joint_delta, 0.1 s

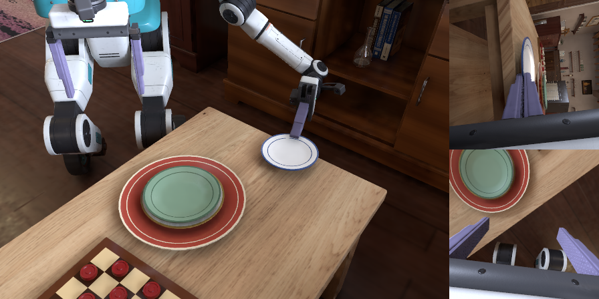R joints 91 0 -93 79 -88 87 -101, 435 71 678, 0 0 -100, 0 -100 0, 128. L joints -7 27 50 38 106 -86 -33, 344 510 449, 88 -43 -20, 18 -9 98, 2. Torso joints 123. Camera 1153 229 1115, -75 9 -65, 11 99 1

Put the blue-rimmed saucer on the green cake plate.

R500500500500500500500500 L478482508565504508537498
